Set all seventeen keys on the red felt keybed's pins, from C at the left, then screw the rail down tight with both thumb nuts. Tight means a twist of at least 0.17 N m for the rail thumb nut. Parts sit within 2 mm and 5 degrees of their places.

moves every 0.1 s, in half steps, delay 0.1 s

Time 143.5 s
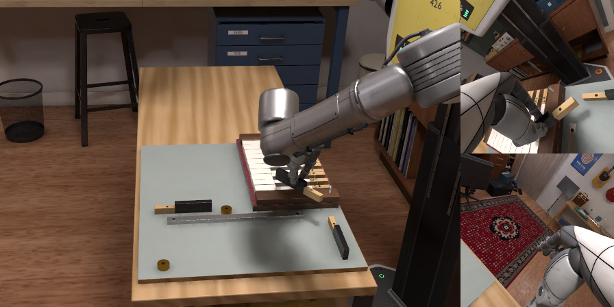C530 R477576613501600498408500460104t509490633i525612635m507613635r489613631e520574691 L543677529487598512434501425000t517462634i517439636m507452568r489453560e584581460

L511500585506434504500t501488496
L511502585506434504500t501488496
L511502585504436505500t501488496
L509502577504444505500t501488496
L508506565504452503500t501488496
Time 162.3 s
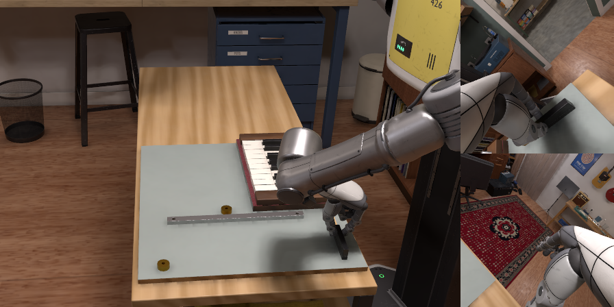C530 R477576613501600498408500460104t509490633i525612635m507613635r489613631e520574692 L564692502499598518401501489000t517462634i517439635m507453578r489457569e594594452

L503482501t501487496m500500497r500500497
L503462501t501488496i502513496m500500497r500500497
L502446504500502500500t501488496m500500497r500499497
L496438515498516501500t501488496m500500497r500499497
L489438529497532499500t501487496m500500497r500499497
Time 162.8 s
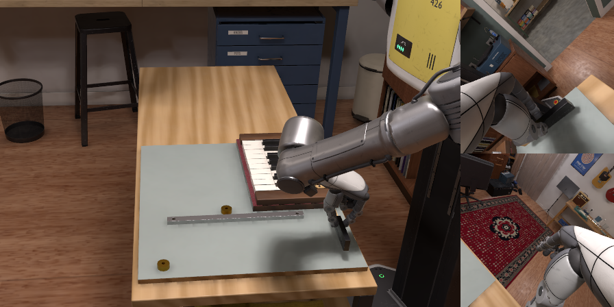C530 R477575613501600498408500460104t509490633i525612635m507613635r489613631e520573692 L564685502499598518401501489000t517461634i517439636m507453573r489456564e595589451

L482462546496548497500t501487496m500500497
L477488559497558499500t501487496m500500497r500499498e414490566
L477498564497564499500t501487496m500499498
L479498563497564499500t501487496m500499498r500498499
L480498562497564499500t501487496
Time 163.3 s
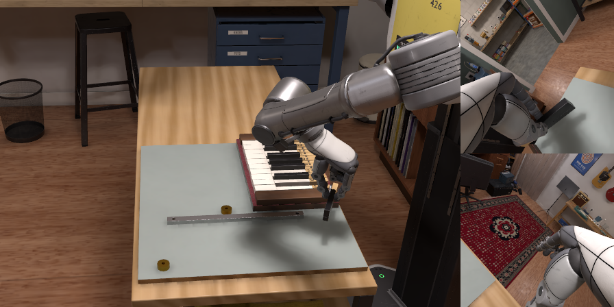C530 R477576613501600498408500460104t509490633i525612635m507613635r489613631e520574691 L558677516507599514406501534000t517461634i517439636m507452569r489455561e579583464

L480498562496564502500t501487496
L480498562498564501500t501487496
L480496560498562501500t501487496
L478498561499562503500t501487496
L480500558499562503500t501487496
